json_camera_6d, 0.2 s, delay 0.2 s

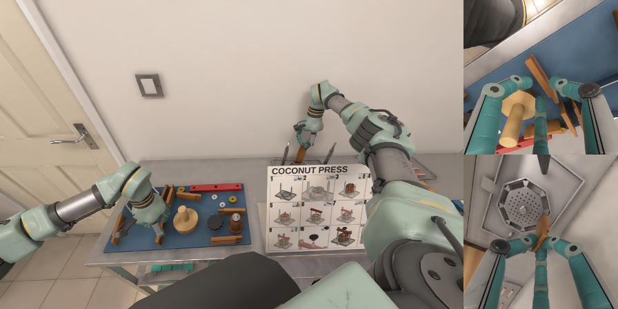R 334 -44 779, 1 78 63, 1 -63 78, 3, tips 0 -14 147, 5 5 146, -7 5 145. L -247 239 577, 0 75 67, -100 3 -4, 29, tips 0 23 147, 20 -11 146, -19 -11 146. Base. Head -24 41. Camera 631, 0 -75 -66
{"right": {"position": [0.334, -0.044, 0.779], "rotation": [-1.000, -0.005, 0.014, 0.015, -0.628, 0.778], "gripper": 0.003, "thumb": [0.000, -0.014, 0.147], "index": [0.005, 0.005, 0.146], "middle": [-0.007, 0.005, 0.145]}, "left": {"position": [-0.247, 0.239, 0.577], "rotation": [0.051, 0.664, -0.746, -0.999, 0.034, -0.037], "gripper": 0.029, "thumb": [0.000, 0.023, 0.147], "index": [0.020, -0.011, 0.146], "middle": [-0.019, -0.011, 0.146]}, "base": [0.000, 0.000, 0.000], "head": [-0.420, 0.722]}

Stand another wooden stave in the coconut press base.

{"right": {"position": [0.335, -0.035, 0.788], "rotation": [-1.000, -0.001, 0.011, 0.010, -0.628, 0.778], "gripper": 0.000, "thumb": [0.000, -0.003, 0.141], "index": [-0.005, -0.003, 0.139], "middle": [0.003, -0.002, 0.138]}, "left": {"position": [-0.245, 0.247, 0.584], "rotation": [0.051, 0.664, -0.746, -0.999, 0.034, -0.038], "gripper": 0.029, "thumb": [0.000, 0.023, 0.147], "index": [0.020, -0.011, 0.146], "middle": [-0.019, -0.011, 0.146]}, "base": [0.000, 0.000, 0.000], "head": [-0.420, 0.722]}
